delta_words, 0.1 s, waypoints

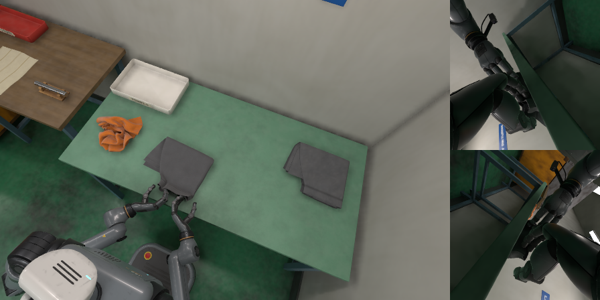R -86 1122 275, 38 5 92, -92 0 38, 47, tips 17 15 123, 26 78 124, 6 78 124, -15 78 121. L -223 1129 332, 38 6 92, -92 -1 38, 46, tips 17 -16 123, 26 -78 125, 6 -78 124, -15 -78 121. Base. Camera 1162, 7 90 44, 100 -8 0

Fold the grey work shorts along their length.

R left 2 up 8 near 18 tipaway 0 open 1t500500500i500500500m500500500r500500500 L left 11 up 8 near 16 tipaway 0 open 1t500500500i500500499m500500500r500500500 B501500500
